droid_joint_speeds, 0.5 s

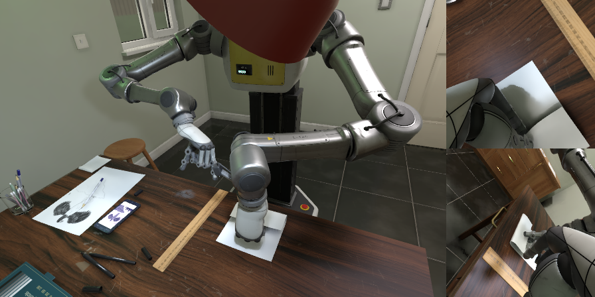R joints 55 53 -80 133 34 -49 11, 504 -42 87, 35 -2 -94, 8 100 1, 73, tips 9 -10 133, 16 112 134, 7 47 80, -11 43 72. L joints 50 40 -56 97 70 -95 65, 563 165 14, -70 -6 -71, -71 -7 71, 0, tips 17 -40 136, 18 -53 135, 7 -49 68, -11 -46 60. Torso joints 676. Camera 995 354 522, -74 -45 -50, -48 87 -9

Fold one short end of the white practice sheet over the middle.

[-0.05, -0.59, -0.06, -0.26, -0.44, -0.22, 0.09, 0.30, 0.000, 0.000, 0.000, 0.000, 0.000, 0.000, 0.000, 0.000, 0.000, 0.000, 0.000, 0.000, 0.00, 0.00, 0.00, 0.00, 0.00, 0.00, 0.00, 1.00, 0.000, 0.002, 0.000, 0.000, 0.000, 0.000, 0.000, 0.000, 0.000, 0.000, 0.000, 0.000, 0.000]
